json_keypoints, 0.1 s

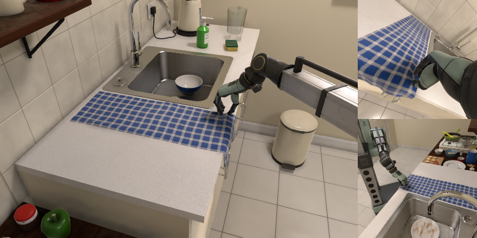R 123 -733 940, 0 -1 -100, 67 -74 1, 15, tips 15 32 124, 21 62 125, 4 62 125, -13 63 122. Camera 680 -18 1564, -36 -72 -60, -89 45 0
{"arm": {"points": [123.2, -732.0, 1059.6, 111.4, -719.6, 939.5, 135.2, -745.9, 939.7], "thumb": [15.0, 31.8, 124.3], "index": [20.8, 62.2, 125.4], "middle": [4.1, 62.2, 125.1], "ring": [-12.7, 62.6, 121.8]}}

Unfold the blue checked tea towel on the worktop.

{"arm": {"points": [121.7, -731.3, 1046.7, 109.8, -718.7, 926.6, 133.8, -745.2, 926.7], "thumb": [15.0, 31.9, 124.3], "index": [20.8, 62.8, 125.5], "middle": [4.1, 62.1, 125.1], "ring": [-12.8, 62.6, 121.7]}}
